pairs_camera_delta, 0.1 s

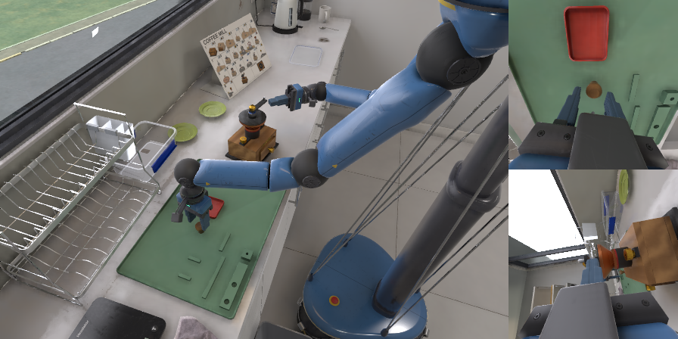R 72 -266 1248, -93 26 -27, -1 70 71, 0. L -176 163 995, -1 70 72, 84 39 -37, 45. Base. Camera 1737, 1 -70 -71

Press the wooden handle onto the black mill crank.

R: position x=+0 y=+0 z=+0 | L: position x=+1 y=+4 z=+4
